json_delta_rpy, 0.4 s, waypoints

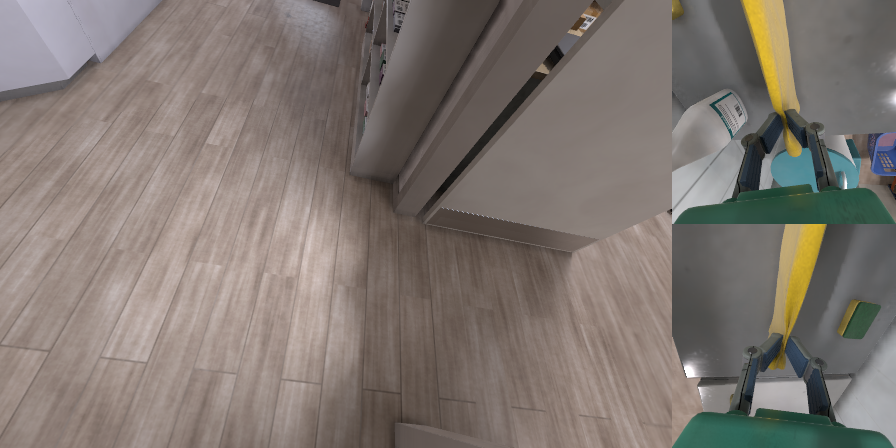R 528 -68 464, 20 1 -98, 98 4 20, 7. L 518 162 463, 20 1 -98, -98 -5 -20, 5. Base. Camera -3029 -1567 853, 7 53 -85, 97 17 19

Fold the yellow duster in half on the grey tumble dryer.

{"right": {"position": {"x": -44.5, "y": -2.4, "z": -37.9}, "rotation": {"roll": 0.3, "pitch": -5.4, "yaw": 0.0}, "grip": 0.05}, "left": {"position": {"x": -44.3, "y": -1.4, "z": -37.7}, "rotation": {"roll": 0.3, "pitch": -5.5, "yaw": 0.0}, "grip": 0.00}, "base": {"forward": -0.1, "left": 0.0, "turn_left": 0.0}}
